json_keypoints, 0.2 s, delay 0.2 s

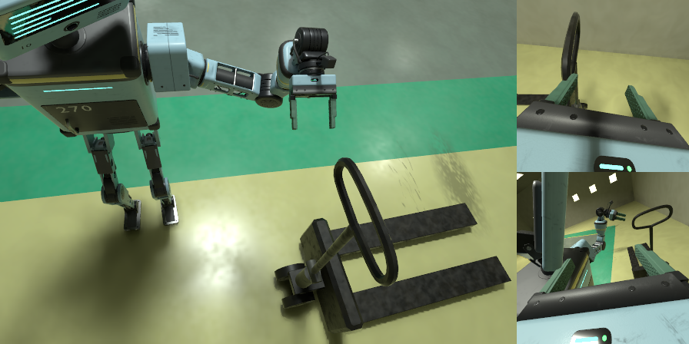R 320 -106 1398, -17 98 -7, 98 16 -14, 110. L 375 589 1292, 86 -7 -51, -13 -99 -7, 87. Camera 824 270 1906, -46 21 -86, 20 97 13
{"right": {"points": [340.3, -223.9, 1406.2, 256.6, -116.0, 1406.6, 383.7, -95.6, 1389.0]}, "left": {"points": [272.1, 597.3, 1353.1, 368.1, 535.8, 1287.8, 381.7, 641.6, 1295.8]}}

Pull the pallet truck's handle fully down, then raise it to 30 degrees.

{"right": {"points": [340.3, -223.8, 1406.2, 256.6, -116.1, 1406.6, 383.8, -95.6, 1389.0]}, "left": {"points": [291.9, 655.3, 1305.5, 390.4, 614.3, 1233.8, 392.5, 705.8, 1243.5]}}
